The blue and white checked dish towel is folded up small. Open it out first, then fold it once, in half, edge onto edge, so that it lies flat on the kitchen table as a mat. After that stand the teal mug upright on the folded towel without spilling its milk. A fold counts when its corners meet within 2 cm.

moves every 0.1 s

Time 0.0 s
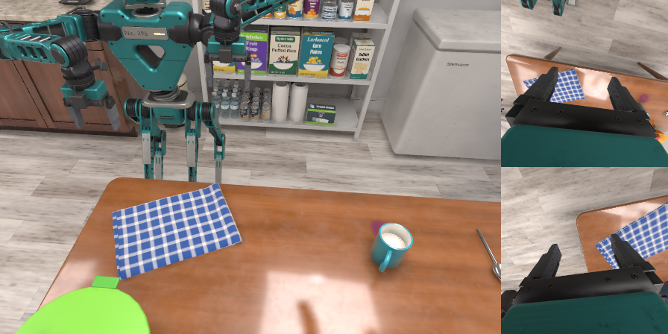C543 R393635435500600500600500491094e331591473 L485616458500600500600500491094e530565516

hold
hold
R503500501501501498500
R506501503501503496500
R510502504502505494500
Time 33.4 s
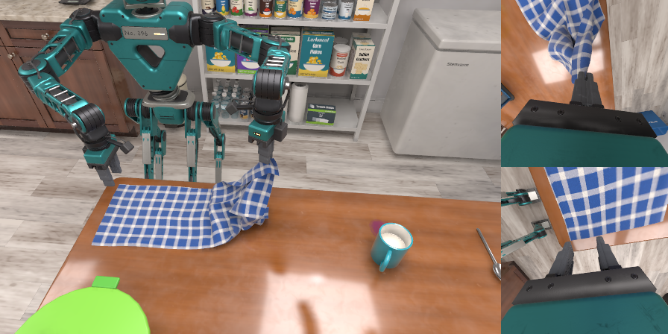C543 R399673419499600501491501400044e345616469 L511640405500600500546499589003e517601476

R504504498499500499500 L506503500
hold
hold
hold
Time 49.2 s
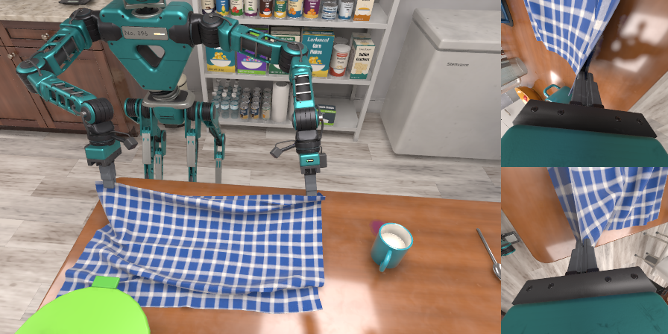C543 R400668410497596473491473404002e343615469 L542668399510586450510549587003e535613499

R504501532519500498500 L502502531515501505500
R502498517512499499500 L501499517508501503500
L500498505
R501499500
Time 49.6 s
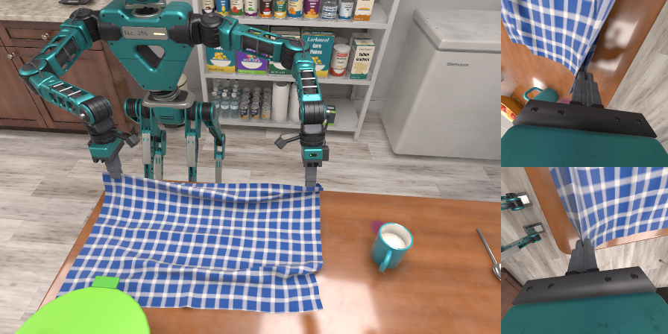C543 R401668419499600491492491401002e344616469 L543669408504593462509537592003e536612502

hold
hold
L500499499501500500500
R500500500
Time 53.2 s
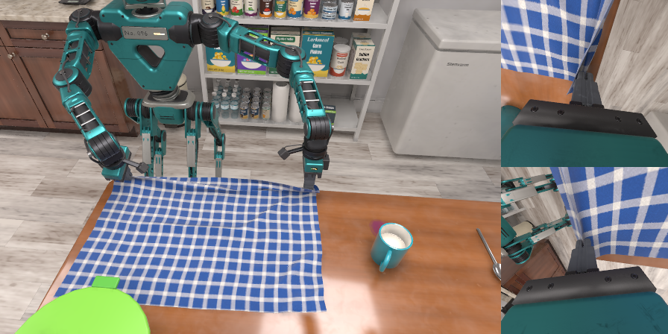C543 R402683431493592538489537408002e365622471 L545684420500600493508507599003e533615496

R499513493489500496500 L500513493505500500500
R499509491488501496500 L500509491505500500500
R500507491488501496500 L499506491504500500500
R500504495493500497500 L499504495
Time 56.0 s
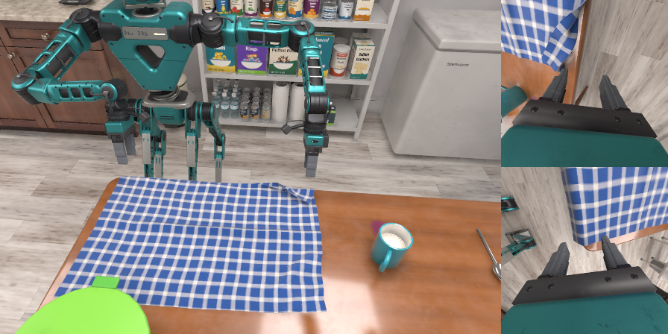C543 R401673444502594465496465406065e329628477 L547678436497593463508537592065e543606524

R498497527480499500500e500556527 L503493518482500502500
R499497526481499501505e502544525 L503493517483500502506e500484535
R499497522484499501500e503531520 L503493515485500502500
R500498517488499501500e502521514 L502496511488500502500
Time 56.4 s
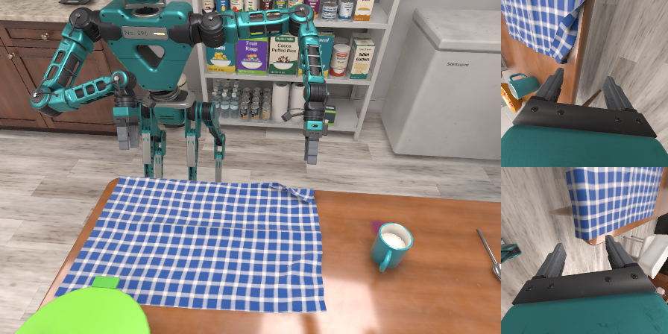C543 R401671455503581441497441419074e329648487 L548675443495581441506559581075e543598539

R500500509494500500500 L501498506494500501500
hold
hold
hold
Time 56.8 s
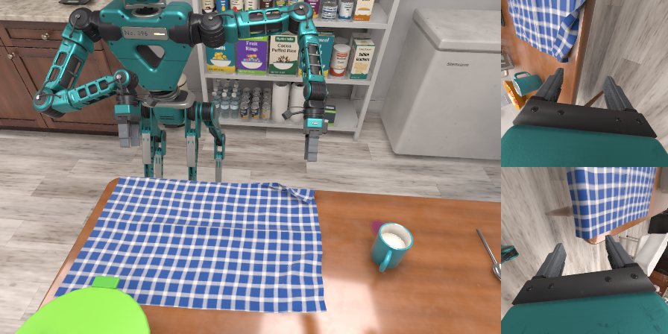C543 R401671456503579439497439421074e329650489 L549675444495579439506561579075e543597542

L499499490507501498504
L498498480515500497511
L497498474521499496500
L497497472523499495516
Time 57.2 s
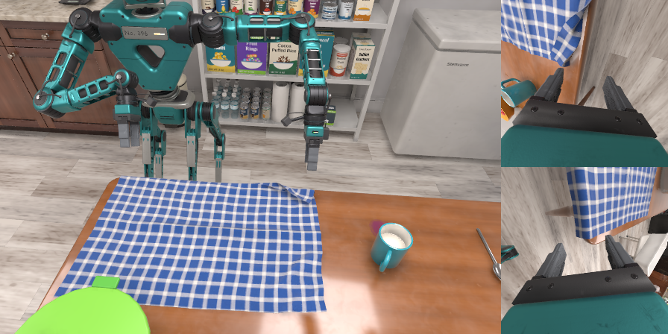C543 R401671456503579439497439421074e329650489 L547674435498591459509541591075e544602531

L497497470524499495500
L497498469524499496519
L497503468520500498500
R500500499500500500493 L496508469516500499500
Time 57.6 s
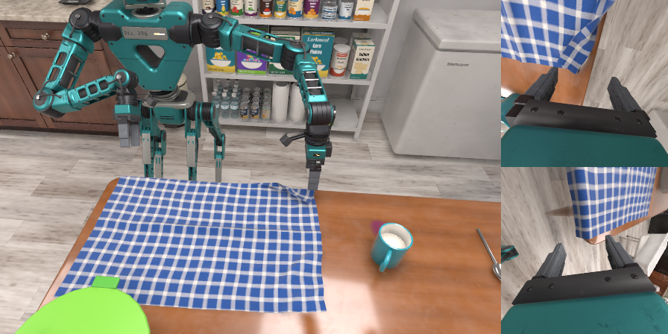C543 R401671456503579439497439421074e329650489 L546675421502600491509509599094e536613502

R502499491499498500500e501502501 L496515474511500501500
R505499479497497500480e503505503 L497521479506501502500
R508498466496495501500e507509505 L500524488
R510497456495493501478e511511505 L501523496500500499500
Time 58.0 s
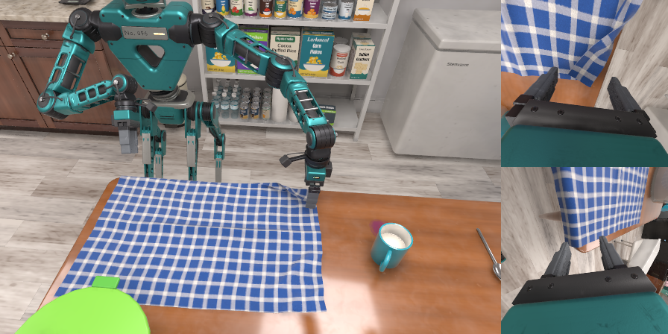C543 R403670444506576436502435424050e331652490 L545684414500600500509500600094e523618484

R510497452495492501500e509505500 L502518506
R510497450494492501482e507495492 L502511514500500500500
R510497450493493500500e506489489 L503505519
R510499451494493500486e507489488 L503502522
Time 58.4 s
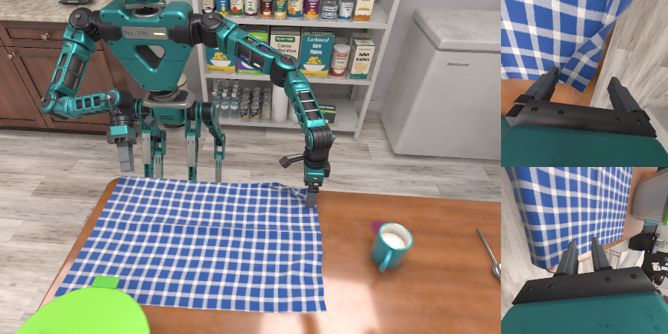C543 R408670422513571430511429430023e335651488 L546688421500600500509500600094e528620490

R510502453494493500500e509490489 L502500524
R510506455495494500491e511492490 L502499524
R509509457495495500500e514493491 L502499524
R508513458496496499497e516494492 L502499526
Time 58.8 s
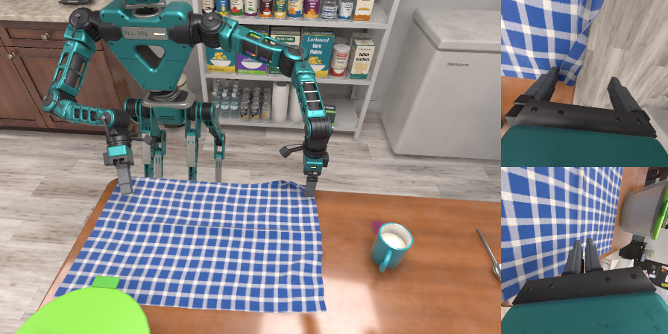C543 R412673403518566427517425436006e340648483 L547688431500600500509500600094e535617502

R508515460496497499500e518494492 L503498528
R507517462496497499495e520494492 L503499529
R506515467497497499500 L503499527
R505511474498498499500 L502498523
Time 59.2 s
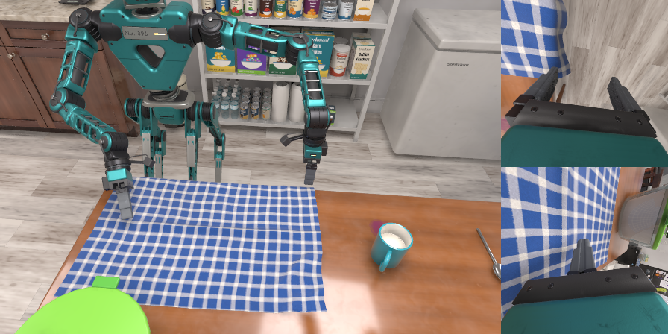C543 R415680387522563425518422440000e349645480 L548687444500600500509500600094e540612513

R503506485 L501499515
R501502495499499500500
L500500501
hold
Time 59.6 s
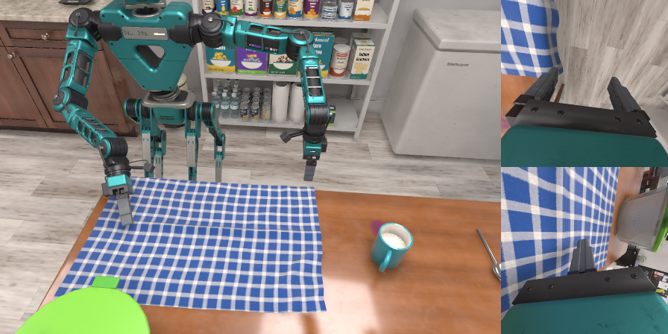C543 R416681384523562425519421441000e352644479 L548687446500600500509500600094e542610517

hold
hold
hold
hold
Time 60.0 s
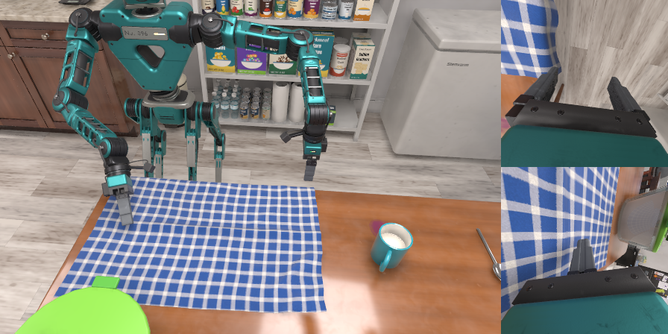C543 R416681384523562425519421441000e352644479 L548687446500600500509500600094e542610517

hold
hold
hold
hold
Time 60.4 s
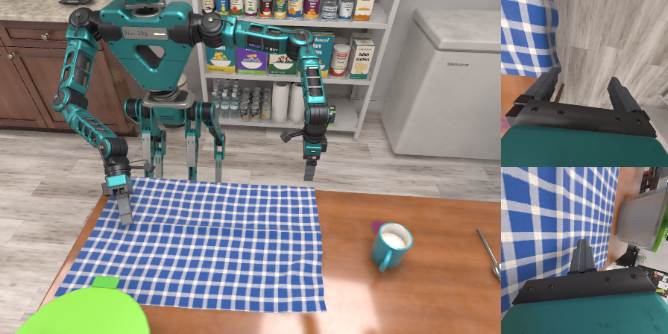C543 R416681384523562425519421441000e352644479 L548687446500600500509500600094e541611517

hold
hold
hold
hold
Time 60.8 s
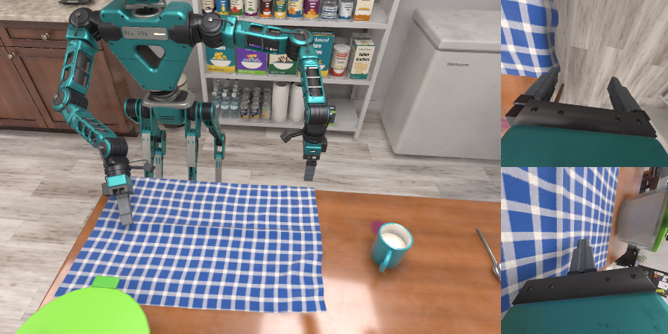C543 R416681384523562425519421441000e352644479 L548687446500600500509500600094e541611517

L499490497497499499489
L497479493494498499471
L493472486492497499500
L490473478489497499460
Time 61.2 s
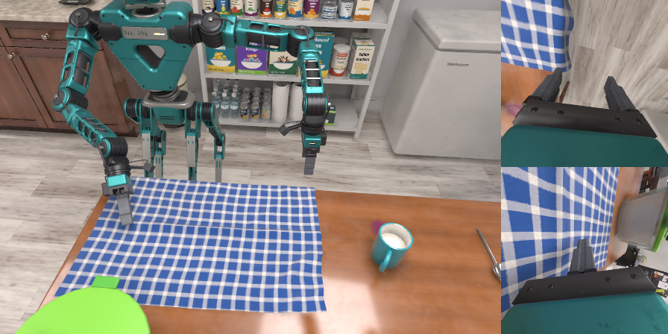C543 R416681384523562425519421441000e352644479 L546677441502599490506510599076e542608519

L484481466487496498467
L480490457486495498460
L477495452485496499467
L478496451484496499460
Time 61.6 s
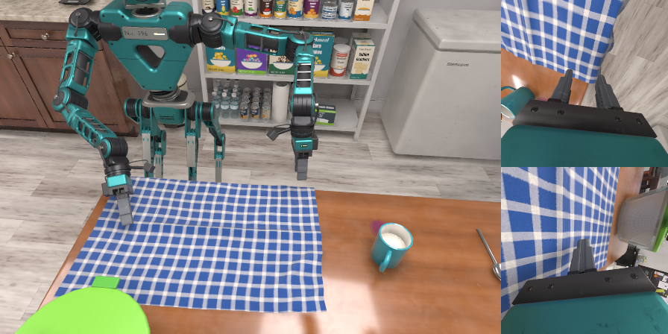C543 R416681384523562425519421441000e352644479 L537673422505595469500531595040e541611514

L477497452485496499500e492508478
L477498453485496499472
L478500454486496500500
L478505456488496500483
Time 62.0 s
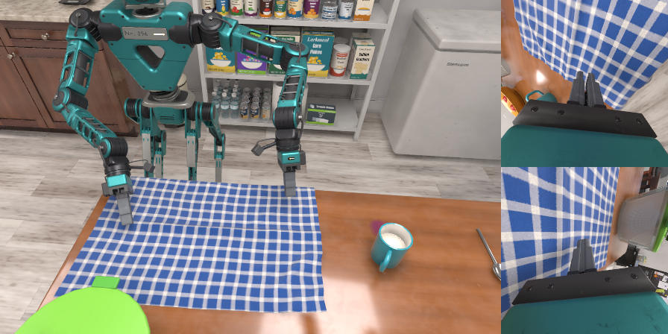C543 R416681384523562425519421441000e352644479 L527673402509586450494551586004e536615503

L478509458489497500500
L478511461490497500500
L478513463491497501500
R500501500 L479515465492497501500
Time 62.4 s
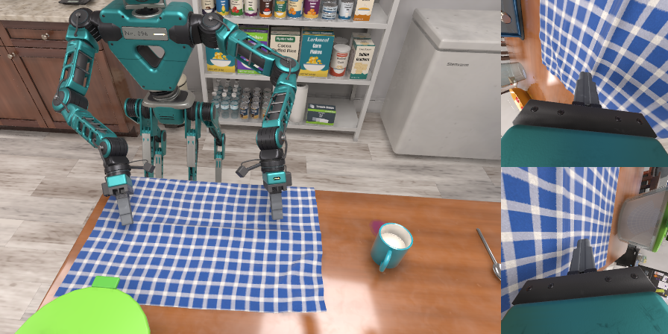C543 R416681384523562425519421441000e352644479 L517677384510578439490562578000e528622491

R500506500 L482519470493497500500
R500512500 L487520477495498500500
R500514500 L493521488
R500513500 L498519497499500500500
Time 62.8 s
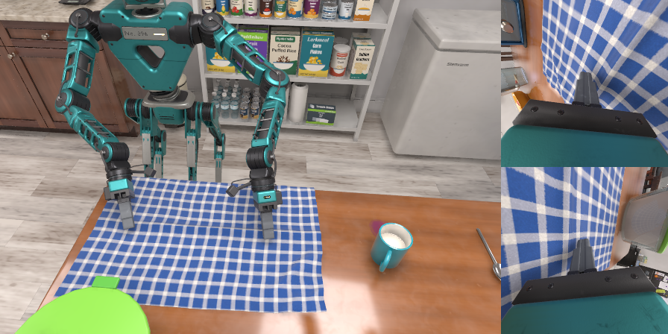C543 R416686384523562425519421441000e353646480 L512686376511575434488567574000e519629483

R500508500 L500512500
R500503500
hold
hold
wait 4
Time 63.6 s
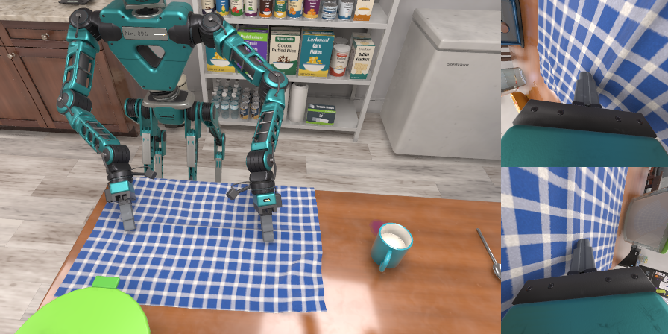C543 R416687384523562425519421441000e354646480 L512688376511574434488567573000e518630483

R500501499 L501501499
hold
hold
hold
R501500499
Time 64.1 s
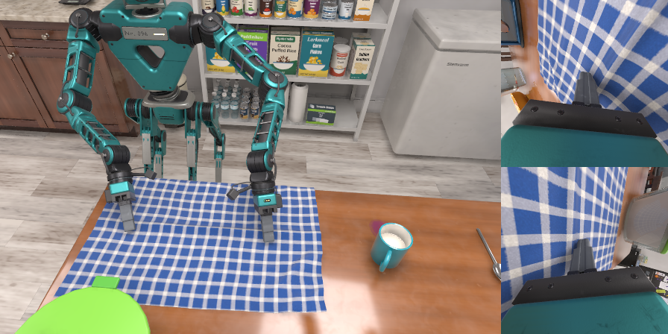C543 R416688384523562425519421441000e354646480 L513688376511574434488567573000e518630483

hold
R500501499
hold
L500501500
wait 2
R500501499
